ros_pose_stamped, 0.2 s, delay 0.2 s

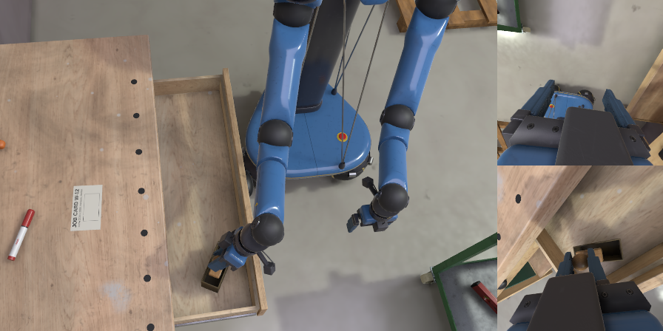R 706 -506 148, 4 -51 -86, -82 48 -32, 29. L 636 -47 56, 0 0 -100, 0 -100 0, 94. Camera 1008 -570 1399, -41 14 -90, 15 99 8
right_pose: {position: {x: 0.7056, y: -0.5059, z: 0.1476}, orientation: {x: 0.449, y: -0.853, z: 0.245, w: 0.105}}
right_gripper: {position: 0.0293}
left_pose: {position: {x: 0.6363, y: -0.0465, z: 0.0558}, orientation: {x: -1.000, y: 0.000, z: 0.000, w: 0.000}}
left_gripper: {position: 0.0940}

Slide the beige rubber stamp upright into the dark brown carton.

right_pose: {position: {x: 0.7055, y: -0.5068, z: 0.1092}, orientation: {x: 0.449, y: -0.853, z: 0.245, w: 0.105}}
right_gripper: {position: 0.0000}
left_pose: {position: {x: 0.6362, y: -0.0465, z: 0.0555}, orientation: {x: -1.000, y: 0.000, z: 0.000, w: 0.000}}
